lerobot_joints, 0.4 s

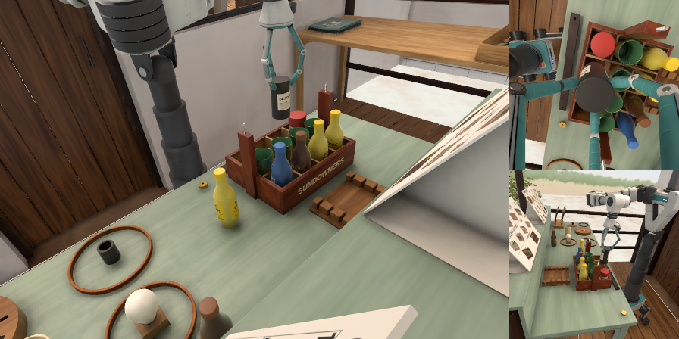R joints 77 27 -80 121 82 -99 128, 457 5 250, 1 0 -100, 82 -57 0, 49, tips 0 -30 198, 26 17 199, -27 17 199. Torso joints 494. Base. Camera 819 -732 566, -44 67 -60, 87 48 -9
{"j1.pos": 77.1, "j2.pos": 26.9, "j3.pos": -80.2, "j4.pos": 121.3, "j5.pos": 81.5, "j6.pos": -99.3, "j7.pos": 127.6, "grip.pos": 28, "thumb_x.pos": 0.0, "thumb_y.pos": -29.7, "thumb_z.pos": 198.2, "index_x.pos": 26.3, "index_y.pos": 16.6, "index_z.pos": 199.0, "middle_x.pos": -27.4, "middle_y.pos": 17.3, "middle_z.pos": 199.0, "t1.pos": 494.5, "forward.pos": 0.0, "left.pos": 0.0, "turn_left.pos": 0.0}

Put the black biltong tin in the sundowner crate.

{"j1.pos": 74.5, "j2.pos": 28.2, "j3.pos": -83.3, "j4.pos": 121.0, "j5.pos": 77.4, "j6.pos": -96.6, "j7.pos": 126.1, "grip.pos": 20, "thumb_x.pos": 0.0, "thumb_y.pos": -3.9, "thumb_z.pos": 190.4, "index_x.pos": -7.7, "index_y.pos": -4.4, "index_z.pos": 185.0, "middle_x.pos": 6.6, "middle_y.pos": -5.8, "middle_z.pos": 185.0, "t1.pos": 495.4, "forward.pos": -0.1, "left.pos": -0.2, "turn_left.pos": 0.0}
